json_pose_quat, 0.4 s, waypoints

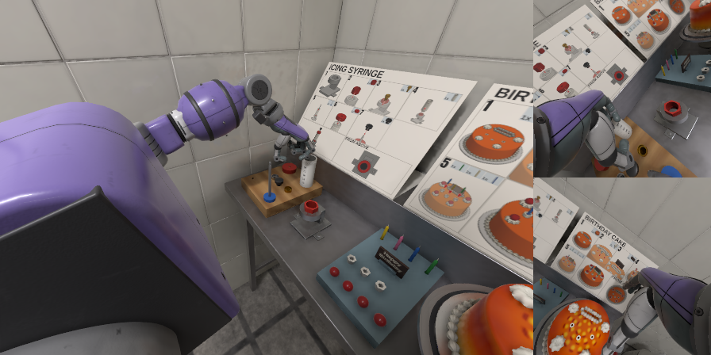R 477 -85 386, 0 0 -100, 100 0 0, 96, tips 15 -12 123, 21 106 124, 4 106 125, -13 107 122. L 487 468 152, 0 -1 -100, -92 40 0, 22, tips 16 -21 106, 17 -72 107, 7 -44 74, -10 -40 66. Base. Head 58 35. Camera 152 75 459, 43 69 -58, 85 -53 0
{"right": {"position": [0.477, -0.085, 0.386], "rotation": [0.000, 0.707, 0.707, 0.001], "gripper": 0.096, "thumb": [0.015, -0.012, 0.123], "index": [0.021, 0.106, 0.124], "middle": [0.004, 0.106, 0.125], "ring": [-0.013, 0.107, 0.122]}, "left": {"position": [0.487, 0.468, 0.152], "rotation": [0.003, 0.548, -0.836, 0.002], "gripper": 0.022, "thumb": [0.016, -0.021, 0.106], "index": [0.017, -0.072, 0.107], "middle": [0.007, -0.044, 0.074], "ring": [-0.010, -0.040, 0.066]}, "base": [0.000, 0.000, 0.000], "head": [1.013, 0.617]}

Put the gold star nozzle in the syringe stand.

{"right": {"rotation": [0.000, 0.707, 0.707, 0.000]}, "left": {"position": [0.487, 0.480, 0.062], "rotation": [0.001, 0.537, -0.843, 0.000], "thumb": [0.016, -0.021, 0.107], "index": [0.016, -0.073, 0.107], "ring": [-0.010, -0.040, 0.067]}}
